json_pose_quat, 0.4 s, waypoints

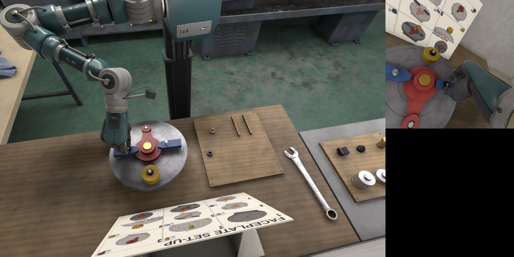R 431 -312 108, 0 1 -100, 93 -38 -1, 5, tips 15 33 124, 15 61 125, 7 45 63, -10 42 56, -22 42 51. Base. Camera 840 -230 734, -55 19 -82, 30 95 2
{"arm": {"position": [0.431, -0.312, 0.108], "rotation": [0.004, -0.829, -0.559, -0.001], "gripper": 0.005, "thumb": [0.015, 0.033, 0.124], "index": [0.015, 0.061, 0.125], "middle": [0.007, 0.045, 0.063], "ring": [-0.010, 0.042, 0.056], "little": [-0.022, 0.042, 0.051]}, "base": [0.000, 0.000, 0.000]}

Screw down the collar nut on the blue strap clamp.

{"arm": {"rotation": [0.001, -0.987, -0.160, 0.000], "gripper": 0.000, "thumb": [0.016, 0.041, 0.121], "index": [0.017, 0.052, 0.122], "middle": [0.007, 0.044, 0.063], "little": [-0.021, 0.042, 0.051]}}
